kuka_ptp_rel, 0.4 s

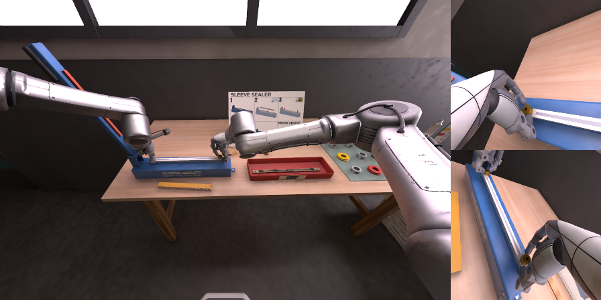R joints 85 43 -89 112 53 -52 61, 633 22 91, 0 -2 -100, 76 65 -1, 14, tips 16 30 122, 19 72 124, 7 47 72, -11 45 64. L joints 106 67 -118 105 -113 63 -73, 624 324 94, 0 -2 -100, -76 -65 1, 12, tips 17 -32 122, 18 -72 123, 7 -48 68, -11 -47 60. Torso joints 702. Base. Head 0 40. Camera 141 0 550, 76 0 -65, 0 -100 0

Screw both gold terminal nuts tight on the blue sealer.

R: PTP_REL {A1 4.16, A2 -0.38, A3 0.25, A4 -9.57, A5 40.56, A6 10.91, A7 -60.65}
R: GRIP(12.8)
R: SET_index({index_x 0.8, index_y -1.2, index_z -0.1})
R: SET_middle({middle_x 0.0, middle_y -1.3, middle_z 4.8})
R: SET_ring({ring_x 0.1, ring_y -0.6, ring_z 4.1})
L: PTP_REL {A1 -1.82, A2 -8.37, A3 1.23, A4 -11.15, A5 14.00, A6 16.37, A7 21.12}
L: GRIP(12.5)
L: SET_thumb({thumb_x 0.5, thumb_y 1.1, thumb_z -0.2})
L: SET_index({index_x -0.4, index_y 1.6, index_z -0.3})
L: SET_middle({middle_x 0.0, middle_y 0.8, middle_z 10.8})
L: SET_ring({ring_x 0.1, ring_y 2.4, ring_z 9.9})
